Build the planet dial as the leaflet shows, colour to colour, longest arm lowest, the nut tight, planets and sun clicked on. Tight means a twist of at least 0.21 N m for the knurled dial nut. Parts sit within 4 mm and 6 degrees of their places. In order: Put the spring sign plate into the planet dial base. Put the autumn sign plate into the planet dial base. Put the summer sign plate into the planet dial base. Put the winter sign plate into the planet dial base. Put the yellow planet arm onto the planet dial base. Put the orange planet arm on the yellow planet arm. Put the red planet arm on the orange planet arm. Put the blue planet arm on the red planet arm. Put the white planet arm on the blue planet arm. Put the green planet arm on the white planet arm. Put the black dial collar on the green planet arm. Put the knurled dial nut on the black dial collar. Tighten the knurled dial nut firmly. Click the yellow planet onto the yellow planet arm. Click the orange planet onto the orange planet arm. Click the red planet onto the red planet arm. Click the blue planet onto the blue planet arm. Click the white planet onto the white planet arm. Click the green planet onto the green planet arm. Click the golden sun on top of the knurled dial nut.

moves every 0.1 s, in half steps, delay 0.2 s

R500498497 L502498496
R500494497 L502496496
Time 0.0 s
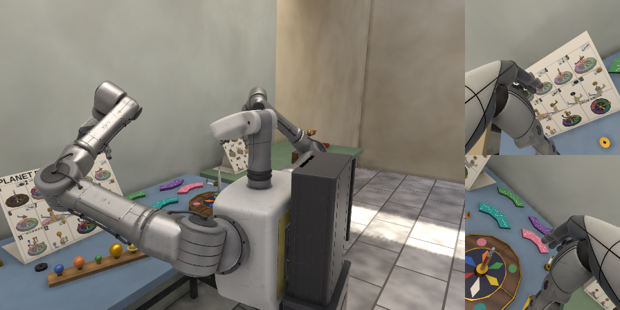C516 R496587605500600499412500548104t509490633i525612635m507613635r489613631e583596586 L376576523499600499588500452104t509510633i525388635m507387635r489387631e390573436

R502488496e500490500 L500488497e501490504
R502478496e500480500 L500478497e500480503
R502468496e500470500 L502468496e500472503
R502460496e500460500 L502462496e501464502
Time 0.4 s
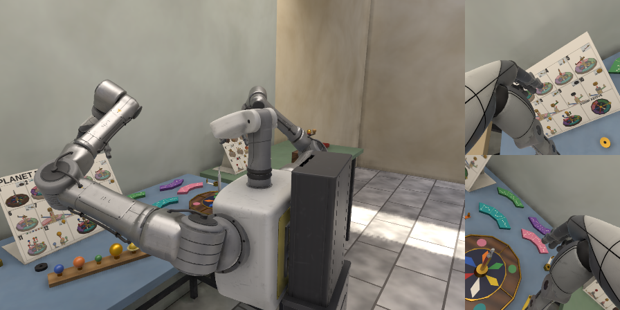C516 R496583605500600499412500548104t509490633i525612635m507613635r489613631e583593586 L376573524500600499588500452104t509510633i525388635m507387635r489387631e390571437

R500452497e500452500 L500452497e503456503
R500444497e497446500 L500444497e504450505
R500446497e498450501 L502446496e504452505
R502454496e498456501 L502454496e503458503
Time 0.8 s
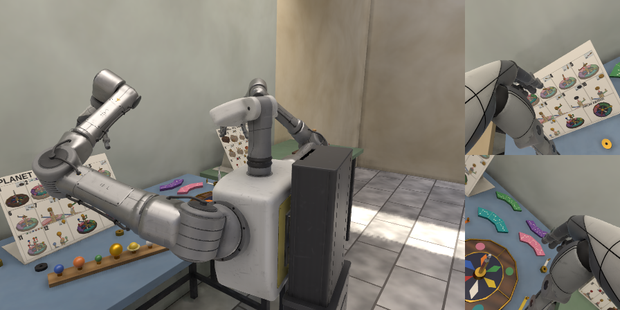C516 R496574605500600499412500548104t509490633i525612635m507613635r489613631e583584586 L376564524500600499588500452104t509510633i525388635m507387635r489387631e390561437

R502456496e500458500 L500456497e501460504
R500456497e500456500 L500456497e501458504
R502454499e500456500 L502456496e500458503
R502454496e500456500 L502454496e501458502
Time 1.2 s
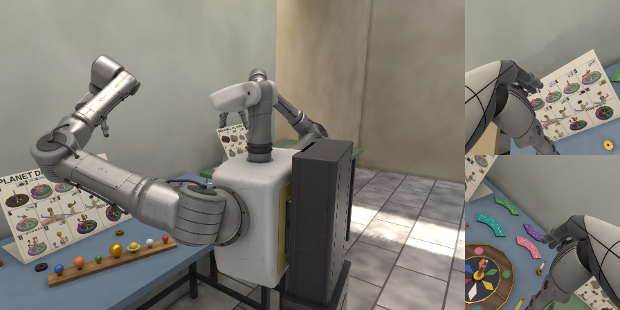C516 R496565605500600499412500548104t509490633i525612635m507613635r489613631e583574586 L376554524500600499588500452104t509510633i525388635m507387635r489387631e390552437

R502456496e500458500 L502456496e503460503
R502462496e500462500 L502462496e500464503
R500456497e500458500 L500458497e501460504
R500456497e500456500 L500456497e500458503
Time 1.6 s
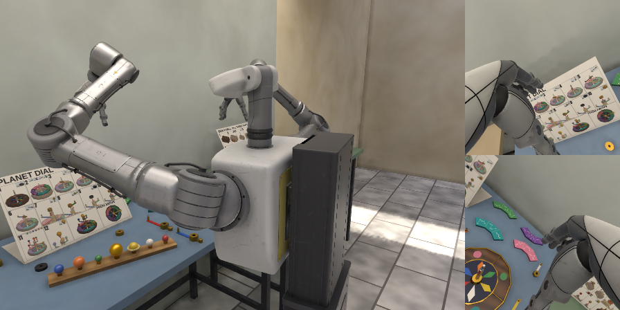C516 R496556605500600499412500548104t509490633i525612635m507613635r489613631e583566586 L376545523500600499588500452104t509510633i525388635m507387635r489387631e390543437

R502452496e500454500 L502454496e501456504
R502452496e500454500 L502454496e500456503
R502452496e500452500 L502452496e503454503
R502458496e500458500 L502458496e503460503
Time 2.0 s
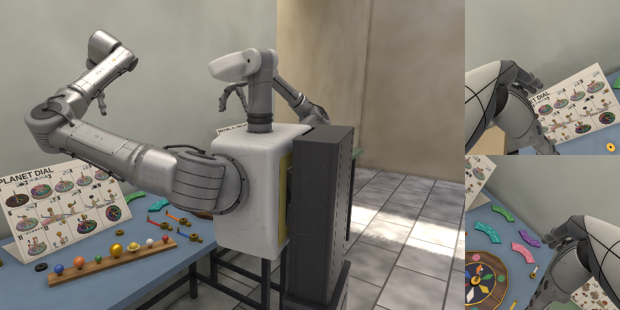C516 R496545605500600499412500548104t509490633i525612635m507613635r489613631e582556586 L376534524500600499588500452104t509510633i525388635m507387635r489387631e390534437

R502460496e500462500 L502460496e501464504
R500460497e500460500 L500460497e501462504
R500458497e500456500 L500458497e501460504
R502456496e500456500 L502456496e500460503
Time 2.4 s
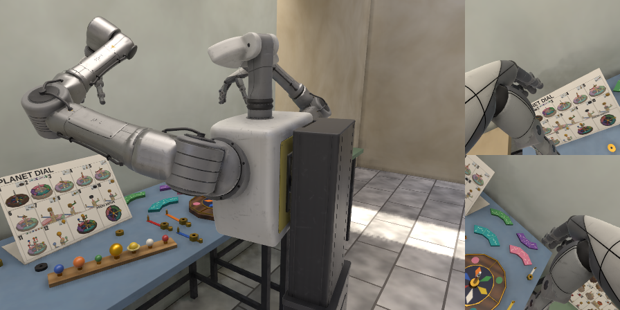C516 R496538605500600499412500548104t509490633i525612635m507613635r489613631e583547586 L376527524500600499588500452104t509510633i525388635m507387635r489387631e390525437

R502456496e500456500 L502458496e500458503
R502462496e502462499 L502464496e498462501
R502472496e502470499 L502472496e498472501
R500482497 L502482496e500484500
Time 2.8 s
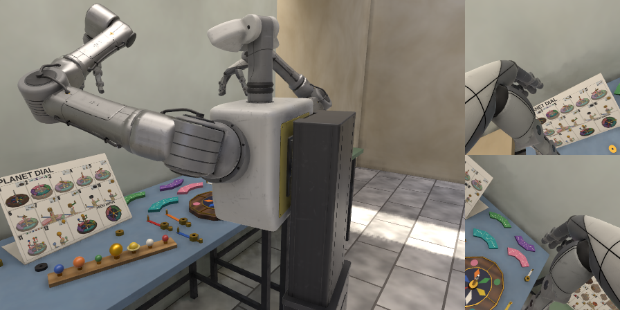C516 R496529605500600499412500548104t509490633i525612635m507613635r489613631e583539586 L376518524499600499588500452104t509510633i525388635m507387635r489387631e390516437

hold
hold
hold
hold
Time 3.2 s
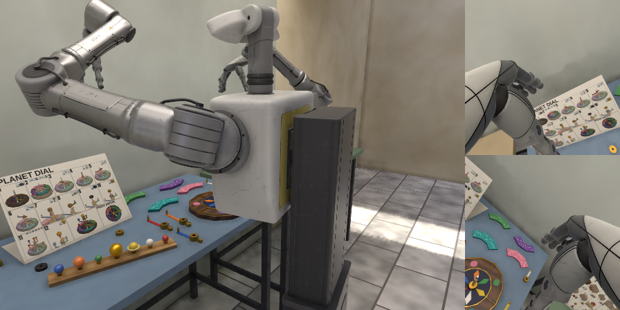C516 R496527605500600499412500548104t509490633i525612635m507613635r489613631e583537586 L376517524500600499588500452104t509510633i525388635m507387635r489387631e390514436

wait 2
Lr499511501
Lr499545493
Li501500500r500564468
Lr501555443
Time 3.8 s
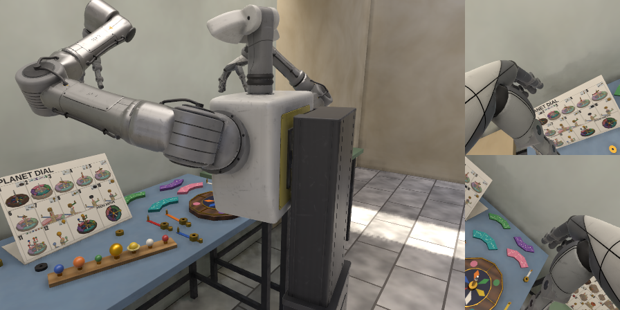C516 R496527605500600499412500548104t509490633i525612635m507613635r489613631e583536586 L376517524499600499588500452104t509510633i525388635m507387635r488403632e390514436

Lr502526449
hold
hold
Lr500499497
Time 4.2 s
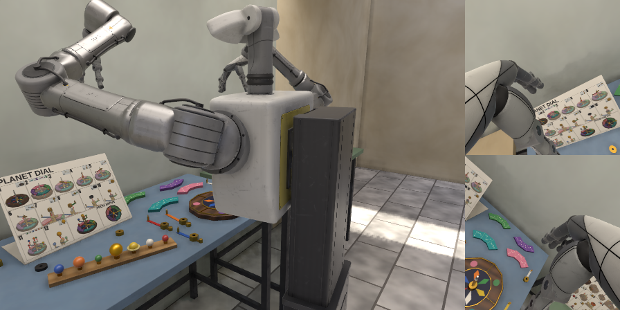C516 R496527605500600499412500548104t509490633i525612635m507613635r489613631e583536586 L376517524499600499588500452104t509510633i526388635m507387635r489457573e390514436

B501500497
Lr500500499 B503500489
R502498496 B506500479
B510500468
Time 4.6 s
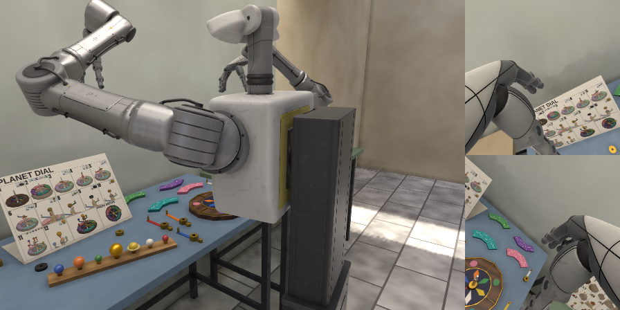C516 R499527606500600500413500550104t509490633i525612635m507613635r489613631e584536585 L377516527500600500586500450104t509510633i526388635m507387635r489456571e389514438

B513500458
B516500449
B518499441
B520499434
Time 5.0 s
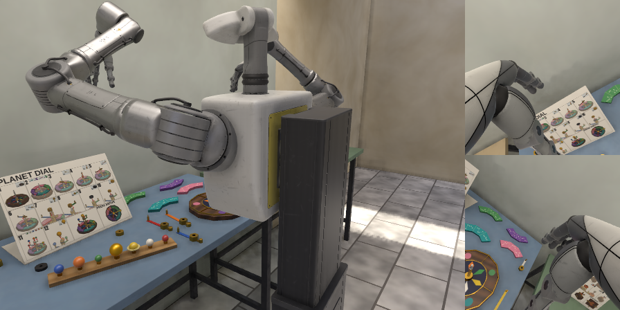C516 R513527610500600499419500559104t509490633i525612635m507613635r489613631e597537580 L383517546500600500580500440104t509510633i526388635m507387635r489457571e386514457

B522499428
B523499423
B524499421
B524499420
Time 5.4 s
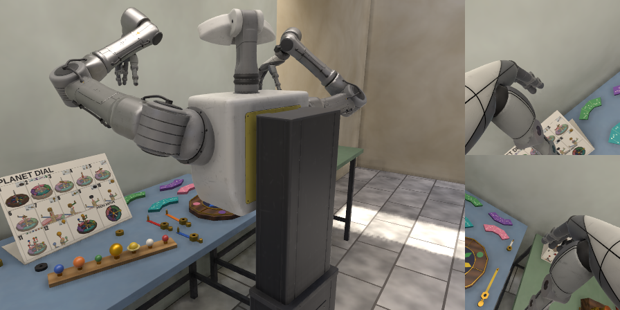C516 R546527614500600499436500577104t509490633i525612635m507613635r489613631e617537566 L404517582499600500564500423104t509510633i526388635m507387635r489457571e385514491

B524498419
B524498421
B523499425
B521499429
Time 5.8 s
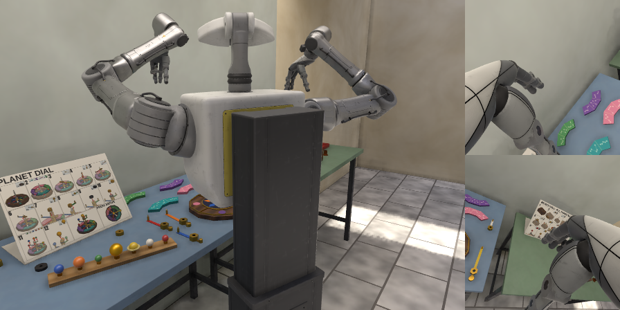C516 R574527610499600500453500588104t509490633i525612635m507613635r489613631e635537546 L429517609499600500546500411104t509510633i526388635m507387635r489457571e392514529

B519499435
B517500443
B515500452
B512500461
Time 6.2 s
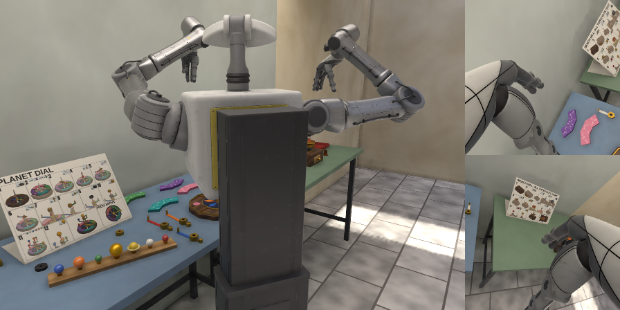C516 R601527601499600500473500596104t509490633i525612635m507613635r489613631e647537527 L459516630499600500526500404104t509510633i526388635m507387635r489457571e404514557

B509500471
B505500482
B502500492
hold
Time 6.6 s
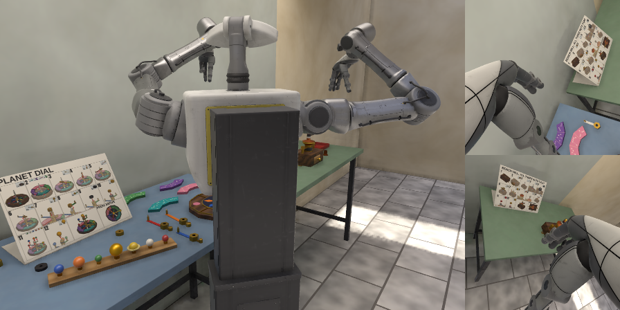C516 R610527596499600500480500598104t509490633i525612635m507613635r489613631e651537518 L471517637499600500519500402104t509510633i526388635m507387635r489457571e412514570

hold
hold
hold
hold
